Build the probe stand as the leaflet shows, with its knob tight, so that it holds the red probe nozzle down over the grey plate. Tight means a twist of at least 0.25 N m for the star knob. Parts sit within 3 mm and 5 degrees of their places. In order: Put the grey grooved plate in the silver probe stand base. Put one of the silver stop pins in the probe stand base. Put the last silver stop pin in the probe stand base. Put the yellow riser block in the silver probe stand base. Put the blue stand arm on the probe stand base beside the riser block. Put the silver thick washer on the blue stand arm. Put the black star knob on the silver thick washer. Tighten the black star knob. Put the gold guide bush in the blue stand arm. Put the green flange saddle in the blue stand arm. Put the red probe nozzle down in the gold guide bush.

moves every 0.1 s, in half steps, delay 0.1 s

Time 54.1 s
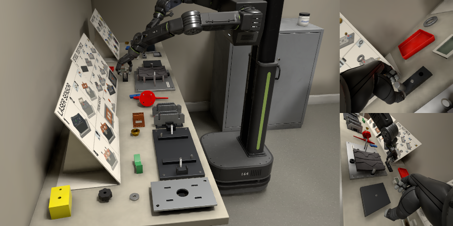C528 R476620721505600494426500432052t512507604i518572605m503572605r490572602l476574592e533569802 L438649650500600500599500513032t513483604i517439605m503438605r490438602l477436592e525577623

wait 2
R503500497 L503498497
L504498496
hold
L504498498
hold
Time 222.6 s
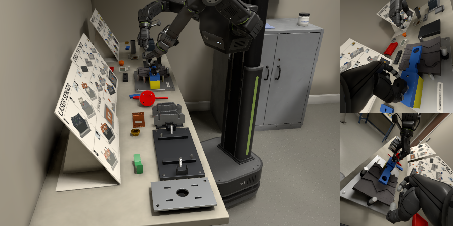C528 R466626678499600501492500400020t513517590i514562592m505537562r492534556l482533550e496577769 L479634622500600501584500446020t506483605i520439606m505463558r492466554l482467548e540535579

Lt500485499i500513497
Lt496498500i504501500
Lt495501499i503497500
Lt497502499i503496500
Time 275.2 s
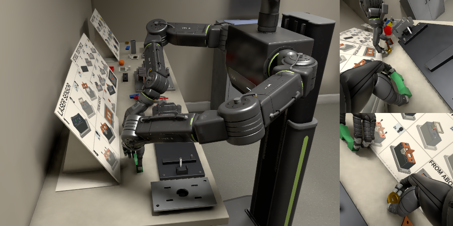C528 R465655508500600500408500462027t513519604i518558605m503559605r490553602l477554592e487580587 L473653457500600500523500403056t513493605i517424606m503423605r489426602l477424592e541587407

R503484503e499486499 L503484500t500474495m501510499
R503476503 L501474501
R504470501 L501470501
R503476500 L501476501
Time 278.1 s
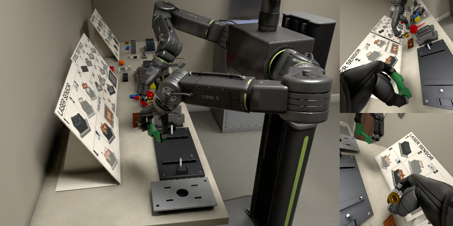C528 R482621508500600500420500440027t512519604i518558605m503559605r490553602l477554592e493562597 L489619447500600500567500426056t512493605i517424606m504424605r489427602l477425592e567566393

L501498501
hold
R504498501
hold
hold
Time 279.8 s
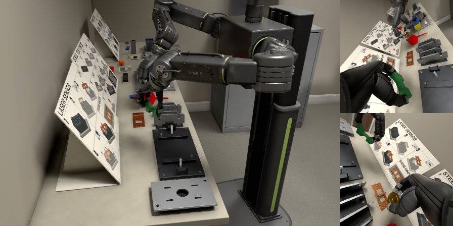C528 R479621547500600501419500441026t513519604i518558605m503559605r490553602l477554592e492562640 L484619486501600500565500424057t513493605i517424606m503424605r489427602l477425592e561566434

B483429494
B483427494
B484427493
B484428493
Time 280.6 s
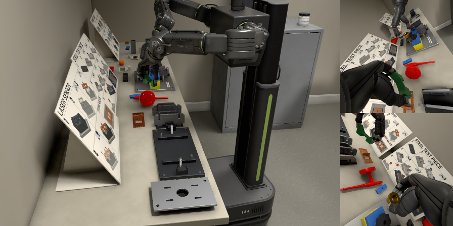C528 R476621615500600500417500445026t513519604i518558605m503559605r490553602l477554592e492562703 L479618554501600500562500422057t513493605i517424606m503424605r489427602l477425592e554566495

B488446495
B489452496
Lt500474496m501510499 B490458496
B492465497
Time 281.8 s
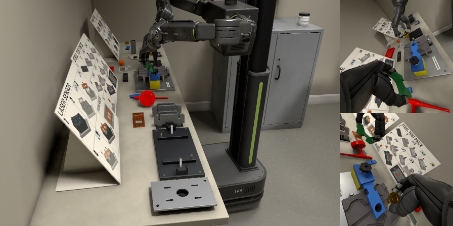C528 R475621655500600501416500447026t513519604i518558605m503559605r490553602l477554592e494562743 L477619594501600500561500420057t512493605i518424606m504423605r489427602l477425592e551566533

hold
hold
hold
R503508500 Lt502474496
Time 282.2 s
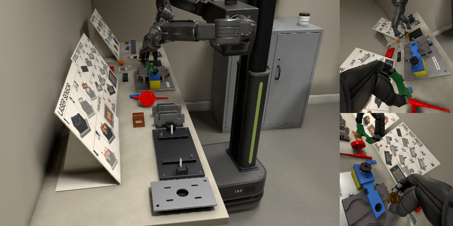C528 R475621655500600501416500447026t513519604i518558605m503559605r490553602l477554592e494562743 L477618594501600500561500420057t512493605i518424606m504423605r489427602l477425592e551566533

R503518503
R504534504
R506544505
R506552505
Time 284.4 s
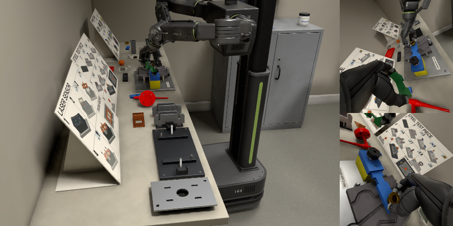C528 R476638656500600501416500446026t513519604i518558605m503559605r490553602l477554592e491572742 L477618594501600500561500420056t513493605i518424606m503424605r489427602l477425592e551566533

R501506501
R501506501
R501506501 Lt500473496
R503508500
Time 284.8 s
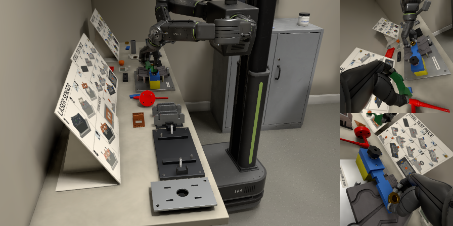C528 R476640656500600501416500447026t513520604i518558605m503559605r490553602l477554592e491573741 L477618594501600500561500420056t514493605i517424606m503424604r489427602l477425592e551566533

R503508500
R501498501
hold
R501498501
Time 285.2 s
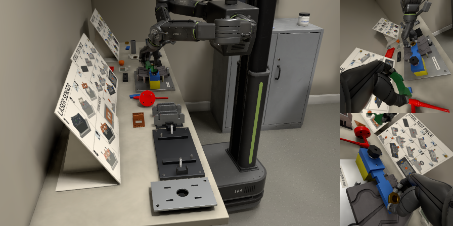C528 R476640656499600500415500447026t513519604i517558605m503559605r490553602l477554592e491573741 L477618594500600500561500420056t513493605i517424606m503424604r489427602l477425592e551566533

hold
hold
Lt500474496i500516500m501510499
Rt501512498i499492499m501495499
Rt500503500i500498500m500499500
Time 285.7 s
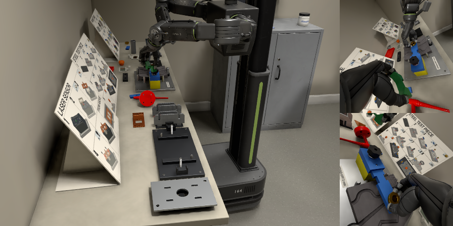C528 R476640656500600501416500447026t513519604i518558605m503559605r490553602l477554592e491573741 L477618594501600500561500420056t513493605i517424606m503424604r489427602l477425592e551566533

Rt500499500i500501500m500501500r500501500l500501500
Rt500499500i500501500m500501500r500502500l500502500
Rt500499500i500502500m500502500r500503500l500503500
Rt500498500i500503500m500503500r500503500l500503500
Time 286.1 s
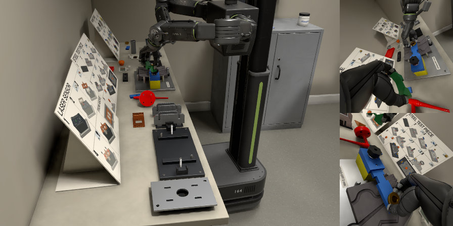C528 R476640656500600501416500446030t512517604i518559606m503560605r490554602l477555592e491573741 L477618594501600500561500420056t513493605i518424606m504424604r489427602l477425592e551566533

Rt500494500i500508500m500506500r500508500l500508500
Rt500492500i500512499m500508500r500514500l500513500
Ri500512499r500511500l501512500
Ri500506500r500509500
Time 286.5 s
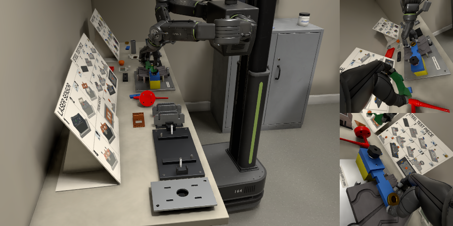C528 R476640656500600501416500447041t512512604i518566606m503566605r490562602l476563592e491573741 L477618594501600500561500420056t513493605i518424606m504424604r489427602l477425592e551566533

Ri500500501l500504500
Ri500497500
hold
R501490501
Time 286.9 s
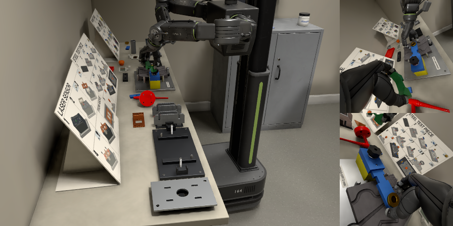C528 R476640656500600501416500447049t512509604i518571606m503570605r490570602l477572592e491573741 L477618594501600500561500420056t513493605i518424606m504424604r489427602l477425592e551566533

R501480501
R501462501
R503452500
R503460500
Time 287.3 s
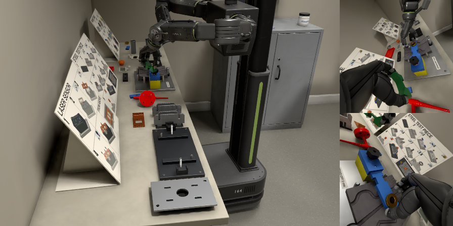C528 R476637656500600501415500447048t512509604i518570605m503570605r490571602l477572592e491572742 L477618594501600500561500420056t513493605i518424606m504424604r489427602l477425592e551566533

hold
hold
hold
R500498503500498500500
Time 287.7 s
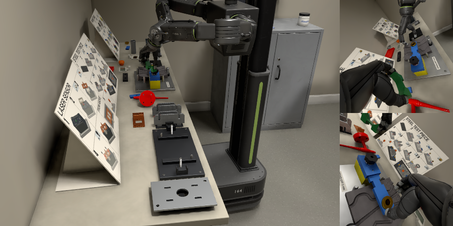C528 R476632656500600501416500446048t512509604i518570605m503570605r490571602l477572592e492569743 L477618594501600500561500420056t513493605i518424606m504424604r489427602l477425592e551566533

R499496507500494500500 L502500510500494500500
R495494514499488501500 L504500520500486500500
R490490526499480501500 L506500535500476500500
R486486536500472500500 L506500546499468501500
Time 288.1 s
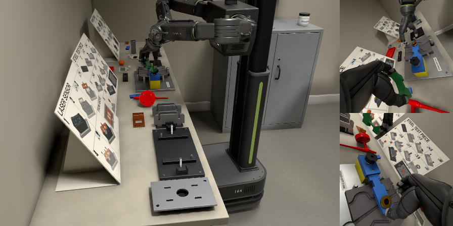C528 R475632657500600500418500443048t512509604i518570605m503570605r490571602l477572592e493569744 L477619596501600500564500423056t513493605i518424606m504424604r489427602l477425592e550565533

R484484542500468500500 L505500554499464501500
R485482543500466500500e541490550 L506502556500462500500
R484482542499466499500 L506502556500460500500
R482484540499466499500 L506502556500460500500e462468533
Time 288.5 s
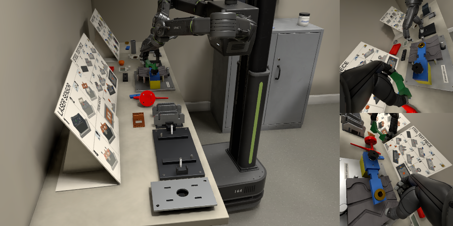C528 R473629664500600500430500429048t512509604i518570605m503570605r490571602l477572592e499568753 L478619604501600500578499438056t513493605i518424606m504424604r489427602l477425592e547561536

R481488539499466499500 L506500556501460501500
R479494541500466500500 L506502556501460501500
R476500541500466500500 L507502555501460501500
R476502541500466500500 L505502554499460501500
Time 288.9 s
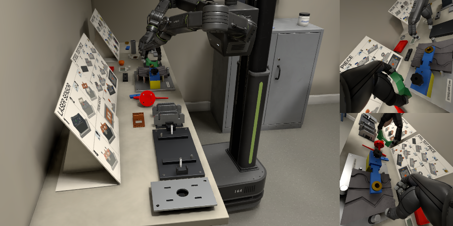C528 R469628670500600500445500417048t512509604i518570605m503570605r490571602l477572592e505568759 L478620613500600500591499458056t513493605i518424606m504424604r489427602l477425592e541557541

R475504539500466500500e513506515 L504504555499460501500
R475504539500466503500 L504508558497462500500
R476504538500466503500 L503514562496462502500
R478504539501466501500 L500518565493462502500
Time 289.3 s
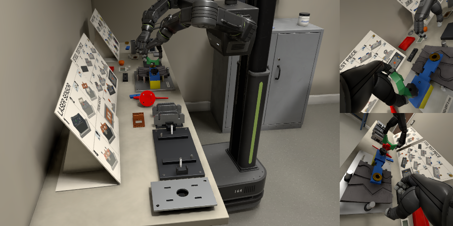C528 R465628676500600500460500408048t512509604i518570605m503570605r490571602l477572592e508570762 L479620621500600499597499476056t512493605i518424606m504424604r489427602l477425592e532554550

R478502539500466500500 L498520568492462500500e430488601
R476502538500466500500 L498520568492462500500e436478612
R482502532499470501500 L499522564492464500500e448472617
R487500523499478501500 L500524557492468500500e459472614
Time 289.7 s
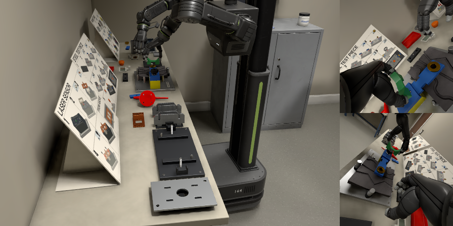C528 R461629683500600500479500402048t512509604i518570605m503570605r490571602l477572592e509572764 L478624632501600495600499498056t512493605i518424606m504424604r489427602l477425592e520552565

R494500513500488500500 L500528538494478500500e475478590
R497498506 L501532520
L502534507
L503536503
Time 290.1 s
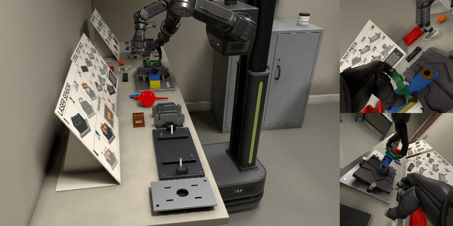C528 R459630687500600499488499401048t512509604i518570605m503570605r490571602l477572592e509573763 L478629640502600491599499514056t512493605i518424606m504424604r489427602l477425592e515548581

L503532503
L502524504
R504498501 L503514503
hold
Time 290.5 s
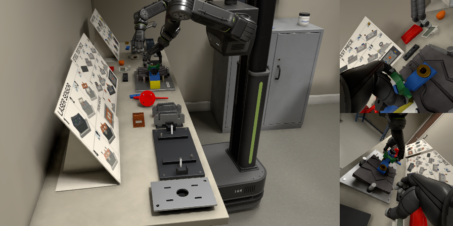C528 R459630686500600499488500401048t512509604i518570605m503570605r490571602l477572592e509573763 L478635641502600491599499514056t512493605i518424606m504424604r489427602l477425592e513551583

hold
hold
L501500499
hold
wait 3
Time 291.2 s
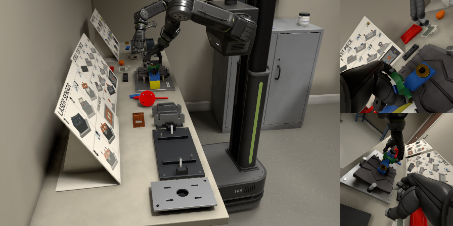C528 R459630687500600500488500401048t512509604i518570605m503570605r490571602l477572592e509573764 L478635641502600491599499513056t512493605i518424606m504424604r489427602l477425592e512552583

hold
R503498497 L503498497t502474496
R504498496
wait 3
R501498499
L504500498501500501500
L504502498504498501500
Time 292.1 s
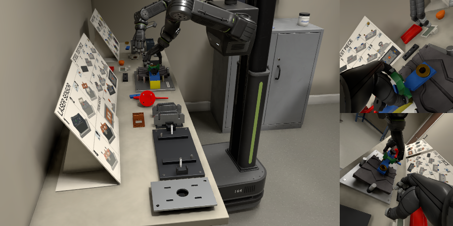C528 R459629686500600500488500401048t512509604i518570605m503570605r490571602l477572592e509573764 L478635641502600491599499513056t513493605i518424606m504424604r489427602l477425592e512552583

L504502498507498504500e501500496
L504502498507498504500
L504502498
L503504497
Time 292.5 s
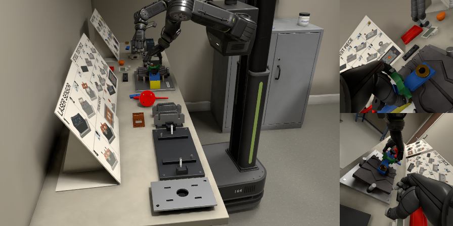C528 R459629686500600500488500401048t512509604i518570605m503570605r490571602l477572592e509573763 L478636641501600494599500514056t513493605i518424606m504424604r489427602l477425592e512552583

L501506499
L501506499
L501506499
L503506497
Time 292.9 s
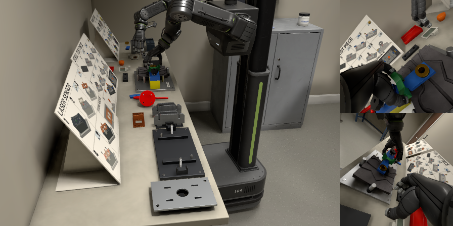C528 R459629686500600500488500401048t512509604i518570605m503570605r490571602l477572592e509573763 L478637641501600495599500514056t513493605i518424606m504424604r489427602l477425592e512553582

L503506497
L503506497
L501506499
L501506499
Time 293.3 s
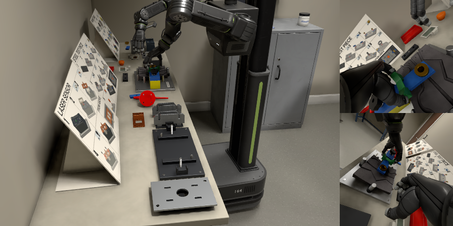C528 R459629686500600499488500401048t512509604i518570605m503570605r490571602l477572592e509573763 L478638641500600495599500514056t513493605i518424606m504424604r489427602l477425592e512554582

L503506500
L504506498
L504506498
L503506497
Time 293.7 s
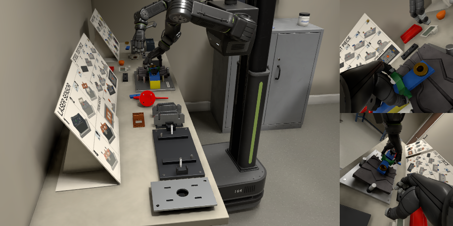C528 R459629686500600500488500401048t512509604i518570605m503570605r490571602l477572592e509573763 L478639641500600495599500514056t513493605i518424606m504424604r489427602l477425592e511554583

hold
hold
hold
hold
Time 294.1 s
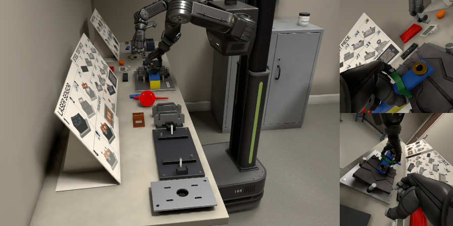C528 R459629686500600499488500401048t512509604i518570605m503570605r490571602l477572592e509573763 L478640641500600495599500514056t513493605i518424606m504424604r489427602l477425592e511555583

L503502500
hold
L501504499
L501498499
hold
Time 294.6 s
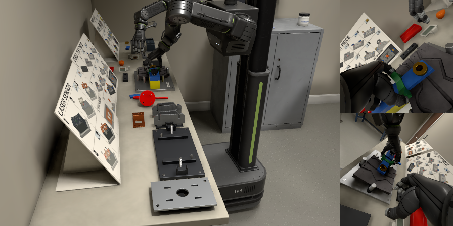C528 R459629686500600500488500401048t512509604i518570605m503570605r490571602l477572592e509573763 L478640641500600495599500514056t513493605i518424606m504424604r489427602l477425592e511555583

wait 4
L504500498t500481498i500511500m500507499
Lt500495500i500503500m500502500
Lt500501500i500499500m500499500r500499500l500499500
Lt500501500i500499500m500499500r500498500l500498499
Lt500502500i500498500m500498500r500497500
